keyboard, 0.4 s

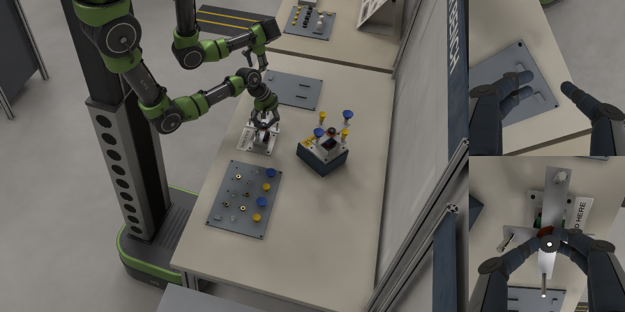R 125 1259 1231, 0 100 0, -100 0 9, 17, tips 0 -16 145, 12 16 146, -12 20 147. L 100 1254 1575, 0 100 0, -66 0 75, 36, tips 0 27 145, 12 -26 147, -12 -26 146. Base. Camera 1374, 1 76 65, 100 -1 0

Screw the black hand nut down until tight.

R> a1 f2 s2 e17 x17 thumb 0 8 -7 index 0 -8 -4 middle 0 -8 -5 L> x1
